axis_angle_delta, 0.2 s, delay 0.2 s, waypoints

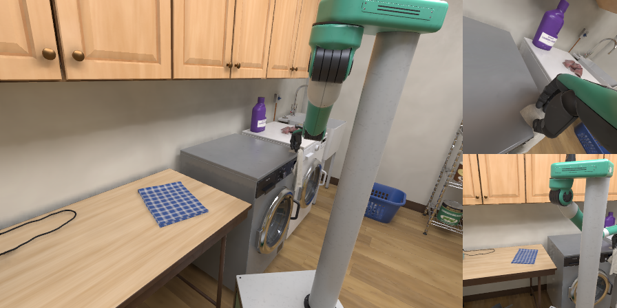R -197 -727 871, 4 -2 -100, 0 -100 2, 26, tips 20 34 153, 30 81 154, 5 80 154. Camera 517 780 1393, -17 -92 -35, -99 15 8

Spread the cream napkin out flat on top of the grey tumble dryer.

position: 0.0 0.1 -0.5; rotation: 0.64 -0.50 0.58 0.1; gripper: 2.9; thumb: -0.1 -0.1 0.1; index: 0.0 0.1 0.1; middle: 0.0 0.2 0.0
